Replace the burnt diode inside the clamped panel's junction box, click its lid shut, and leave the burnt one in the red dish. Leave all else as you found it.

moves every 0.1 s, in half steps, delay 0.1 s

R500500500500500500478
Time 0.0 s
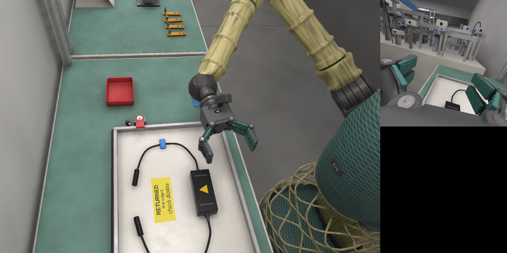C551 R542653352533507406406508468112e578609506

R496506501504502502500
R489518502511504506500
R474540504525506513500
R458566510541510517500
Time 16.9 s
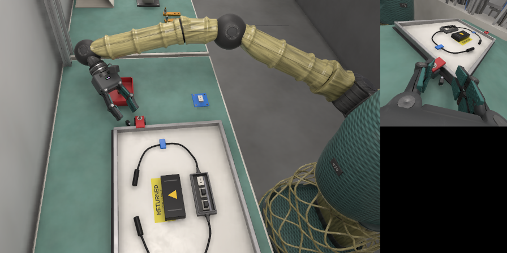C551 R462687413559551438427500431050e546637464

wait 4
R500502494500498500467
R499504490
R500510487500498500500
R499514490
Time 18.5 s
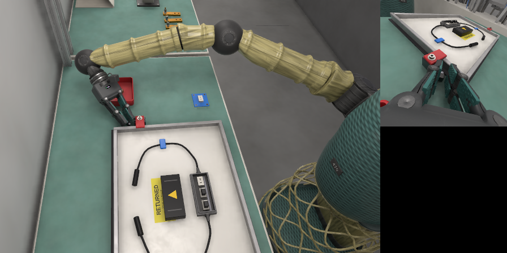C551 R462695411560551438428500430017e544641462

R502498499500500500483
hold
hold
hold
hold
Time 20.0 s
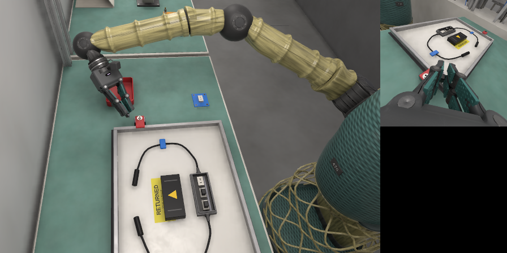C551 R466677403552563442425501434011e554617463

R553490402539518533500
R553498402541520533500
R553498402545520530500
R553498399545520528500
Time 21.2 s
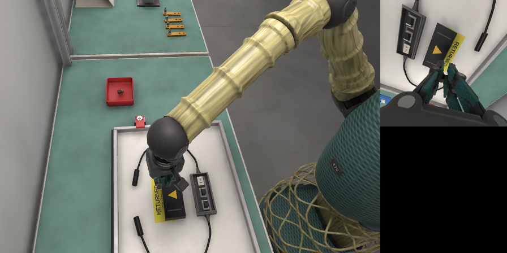C551 R500676339493597524404500472011e587580399

R543518418542516509500e500556389
R533536440531512505500e475560431
R518552466518508503500e470550462
R508550488e480534480
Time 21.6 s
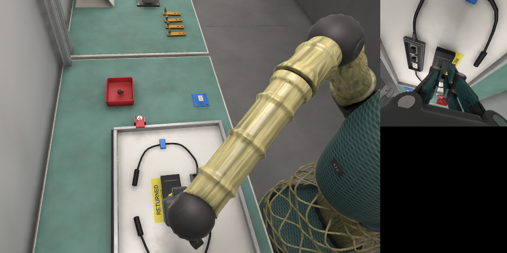C551 R508681324491587549402500482011e585592382

R505538496e489518491
R503520500500500500500e495508497
hold
R500500500
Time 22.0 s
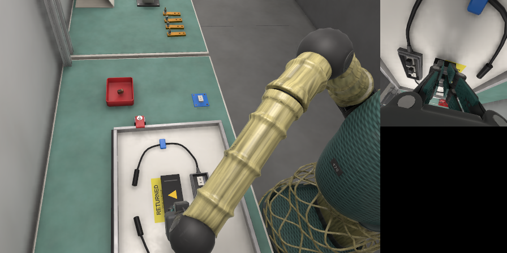C551 R509688323491586551401500483011e583594381

hold
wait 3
R500500503
hold
hold
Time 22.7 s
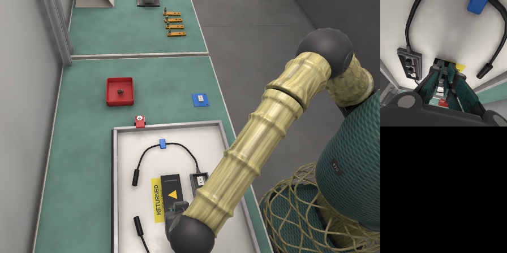C551 R509688323491586551401500483011e583594381

R500498500
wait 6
R500502500
R500504503
R500508506
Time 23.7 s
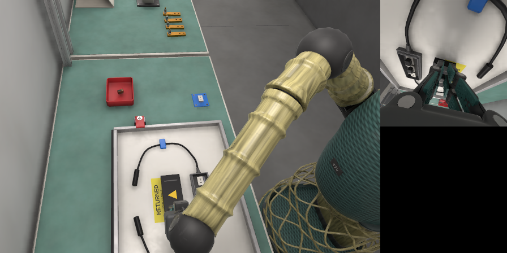C551 R509688323491586551401500483011e583594381

R500508506
R500506503
R500504503
R501504502
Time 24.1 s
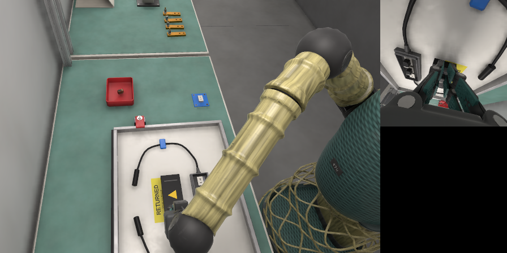C551 R508690324491586551401500483011e583594382

R500504500
R500504500
R500504500
hold
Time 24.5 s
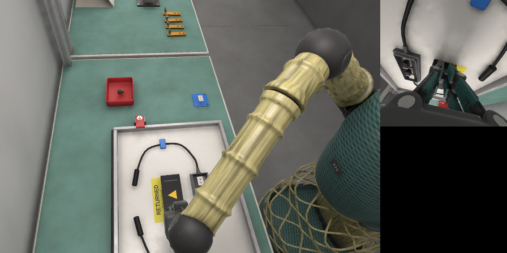C551 R508691324491586551401500483011e583594381

R500502500
R500504500
R500500500
hold
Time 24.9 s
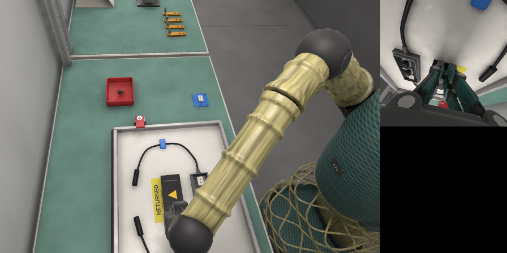C551 R508691324491586551401500483011e583594381

hold
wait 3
R500500500500500500540
R502500499500500500540
R502500499500500500540
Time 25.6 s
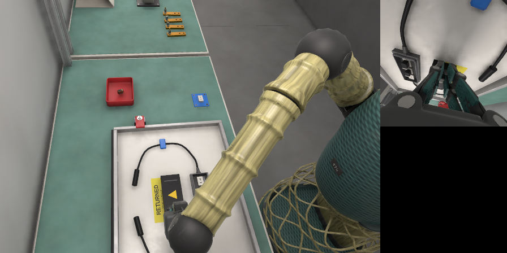C551 R508691324491586551401500483019e583594381

R500498500500500500528
hold
hold
hold
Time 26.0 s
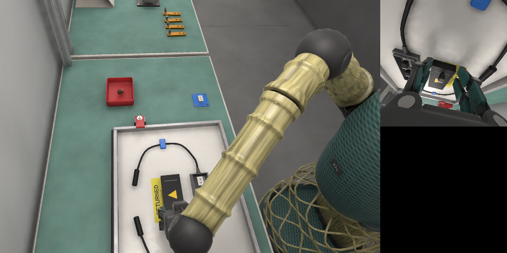C551 R508691324491586551401500483057e583594381

hold
R501488502496500498500
R501476502487500498500
R498474507466500495500
R499480511444500490500
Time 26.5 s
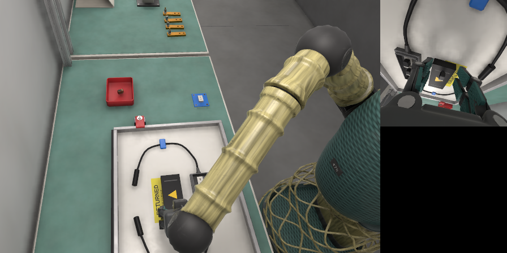C551 R508688324492589545401500483057e582590389

R499484514430500486500e482452642
R499486514424500486500e500452632
R499486511422500486500e503460626
R499484511422500486500e493478630
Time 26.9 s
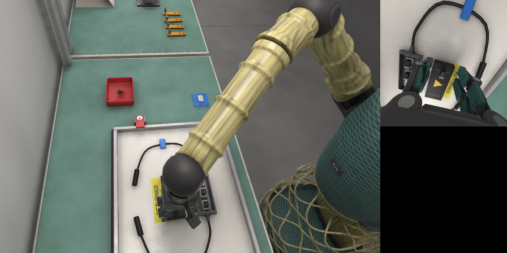C551 R508685327501600496402500482057e581581416

R496484514422502486500e478500640
R496488514423502487500e463524648
R496488514426500487500e452548650
R496488514430500486500e447570643
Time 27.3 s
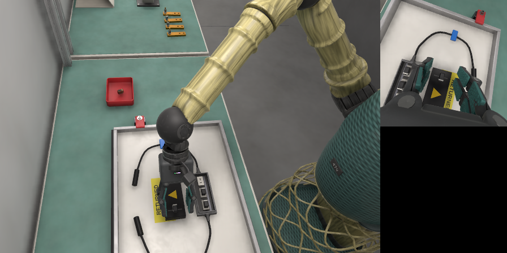C551 R508682329509582444402500483057e575584445

R498490513447500490500e451574618
R498492507465500493500e464564587
R500494500482500497500
hold
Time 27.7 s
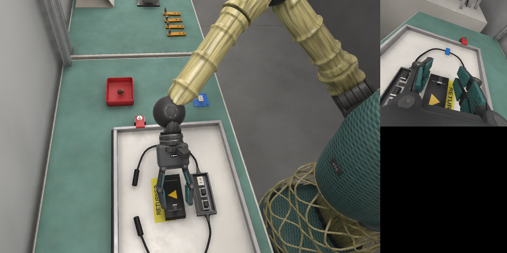C551 R507680331514559420401500483057e568596463

hold
hold
hold
hold
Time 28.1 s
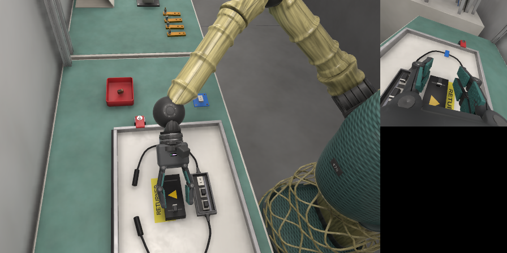C551 R507680331514558419401500483057e567596464

R500500500
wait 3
R503508495500500500465
R504514489
R502520490
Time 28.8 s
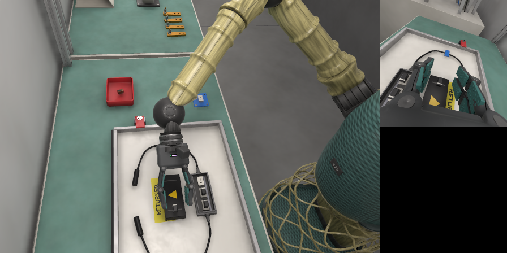C551 R508681330514558419402500483034e567597463

R500520494
R502518499
R502514499
R500510500
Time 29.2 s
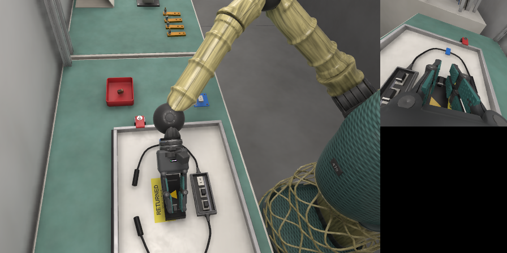C551 R508685330514558419402500483022e565599462

hold
R500500500
hold
hold
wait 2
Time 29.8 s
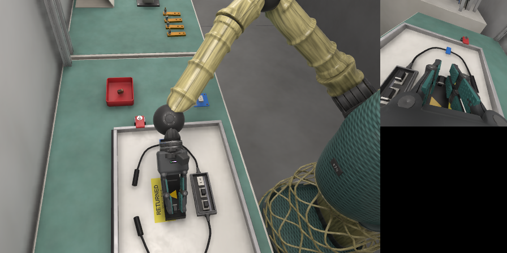C551 R508686330514558419401500483022e565600462

R499500498500500500477
hold
hold
hold
hold
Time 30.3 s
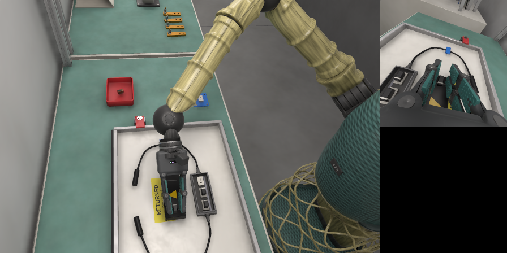C551 R507686329514558419401500483011e565600462

hold
hold
hold
R500486500
R503472503
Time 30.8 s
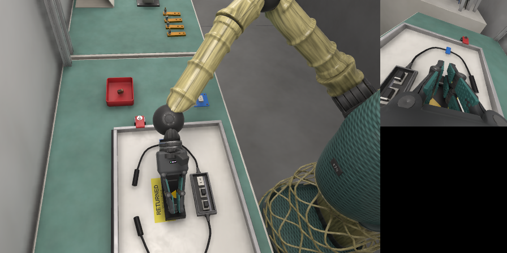C551 R507685329514557419401500483011e565599462

R511462519
R522462541
R532474565
R541490578
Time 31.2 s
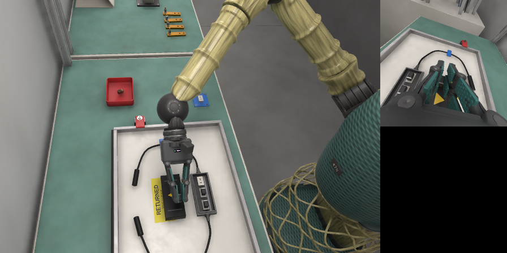C551 R511678338513557419401499483011e571594470

R542506580
R538516572
R525524547
R511530522e497516524
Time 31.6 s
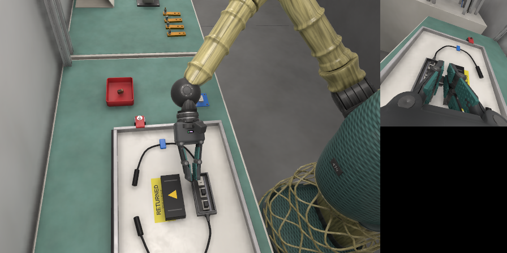C551 R519680352513557419401499483011e577593484

R504522505
hold
hold
hold
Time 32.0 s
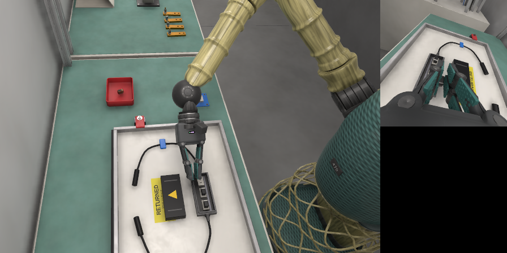C551 R520683353514558419401500483011e577595485

hold
hold
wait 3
R518504503
R534508505
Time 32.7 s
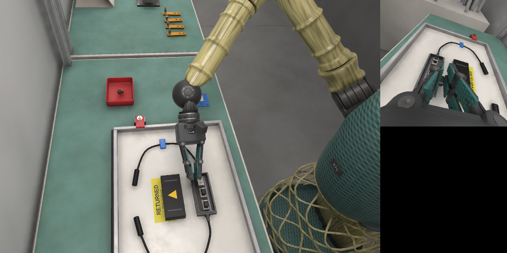C551 R521684353514558419401500483011e577595485

R536514506
R525518505
R513514502
R506506500
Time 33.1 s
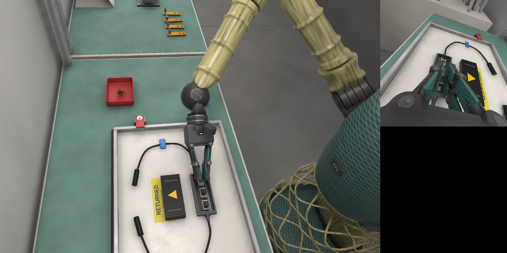C551 R526687355514557419401499483011e578596488

hold
hold
hold
hold
R502504499
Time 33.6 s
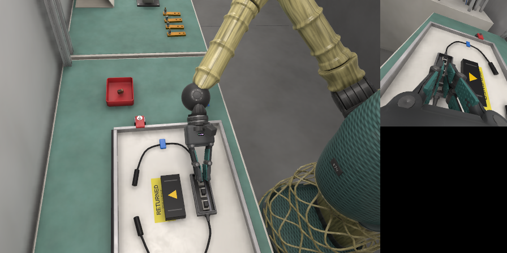C551 R526687355514558419401500483011e578596488

R502510499
R500512500
R500514497
R500516497
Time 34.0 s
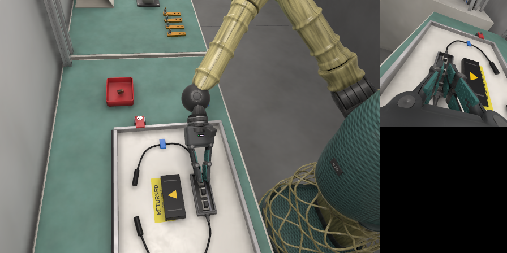C551 R526689355514557419401499483011e577597488

R500516497
hold
hold
R500504497
R500498497
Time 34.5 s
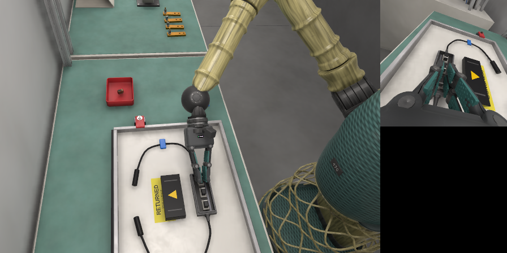C551 R526690355514557419401499483011e577597488

hold
hold
R502498499
R502500499500500500515
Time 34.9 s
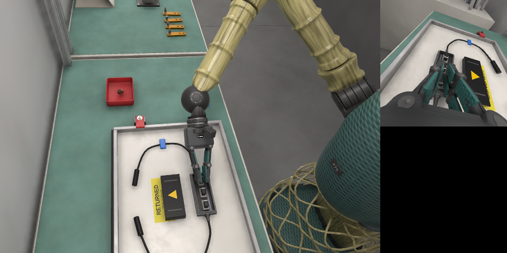C551 R526690355514558420401500483011e577597488

R502500499500500500506
R500500500
hold
hold
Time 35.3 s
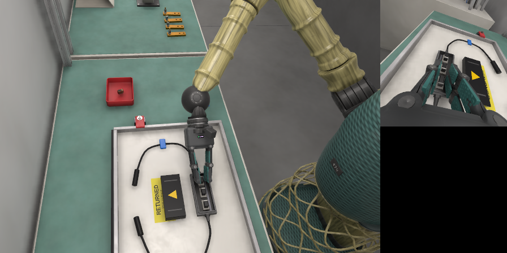C551 R527690355514558420401500483017e577597488

hold
R500484497
R496468498500500500540
R479452500500500500540
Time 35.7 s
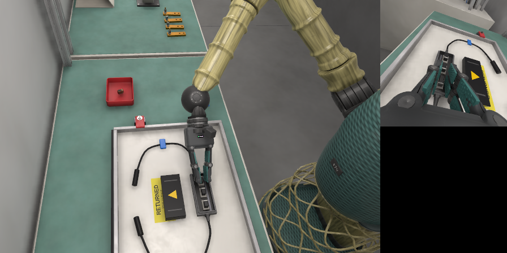C551 R526687354514558419401500483017e578595488

R460446500502500499540
R453458498503500500540
R462478499501500502540
R477494498500500500530
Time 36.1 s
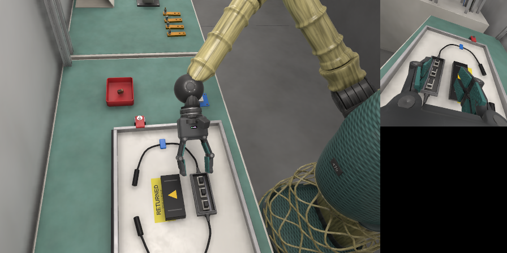C551 R519678354514559420402500483075e579591483

hold
hold
R502498499
hold
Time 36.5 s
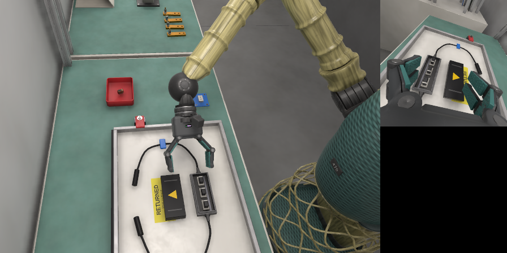C551 R517678354514558420402500483100e579592483

hold
R500500500
hold
R499500498500500500478
R491506489
R480512477e479514481
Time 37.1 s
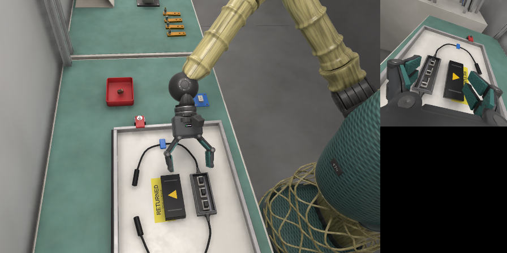C551 R516678354514558420402500483093e578592482

R464526458e462524462
R450536442e449532444
R457546444e452534447
R473548460e460534463
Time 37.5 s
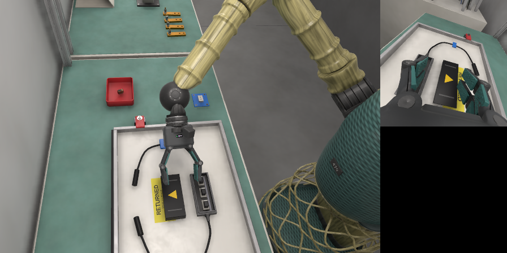C551 R508684345515559420402500482078e568598472

R489538478e474526482
R499530490e485518495
R502518496e493510501
Re498504501
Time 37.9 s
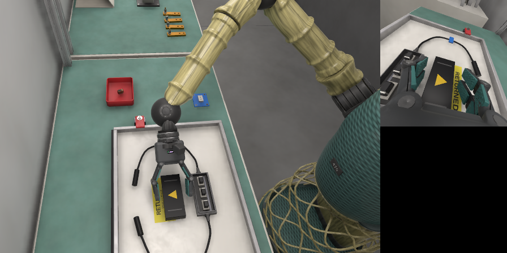C551 R506692340514558420402500482078e564602469

hold
R501498502501500502460
R500498500501500502460
R502500499500500500460
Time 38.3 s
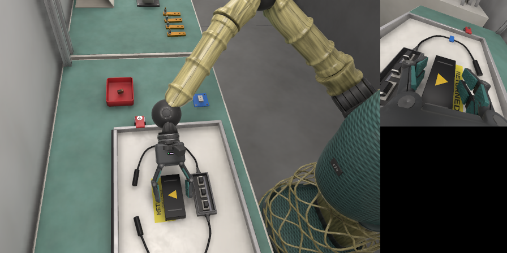C551 R506692341514559420402500483065e565602469

R502500499500500500460
R500500500500500500490
R500500500500500500490
R500500500500500500490
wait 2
